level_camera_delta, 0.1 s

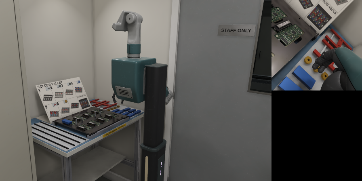R -129 572 1797, -1 100 0, -92 0 40, 46, tips 14 16 125, 24 77 125, 6 78 125, -10 40 66, -22 39 59. Base. Camera 669, 1 26 97, 100 -2 0

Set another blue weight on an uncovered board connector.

R540511536501519499500t500500500m500499500r500500499l501500499 B500500500
